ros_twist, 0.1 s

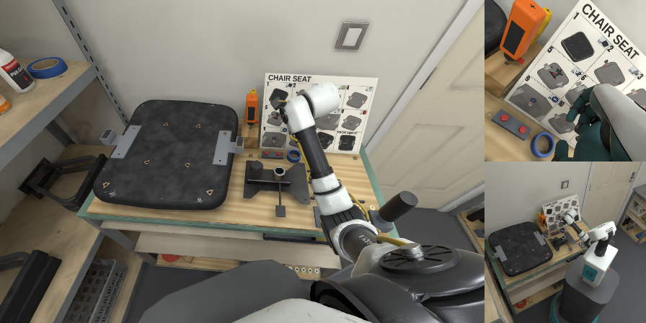R 509 -378 190, 0 0 -100, 92 -38 0, 15, tips 17 26 106, 17 68 108, 6 44 74, -10 40 66, -21 39 60. Base. Head -20 50. Camera 73 -29 677, 59 -22 -78, -34 -94 0

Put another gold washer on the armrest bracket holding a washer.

twist: {linear: {x: -0.063, y: -0.131, z: -0.013}, angular: {x: 0.01, y: 0.01, z: -0.57}}
gripper: {position: 0.015}
thumb: {thumb_x: 0.000, thumb_y: 0.000, thumb_z: 0.000}
index: {index_x: 0.000, index_y: 0.000, index_z: 0.000}
middle: {middle_x: 0.000, middle_y: 0.000, middle_z: 0.000}
ring: {ring_x: 0.000, ring_y: 0.000, ring_z: 0.000}
little: {little_x: 0.000, little_y: 0.000, little_z: 0.000}
cmd_vel: {linear: {x: 0.000, y: 0.000}, angular: {z: 0.00}}
head: {pan: 0.00, tilt: 0.00}
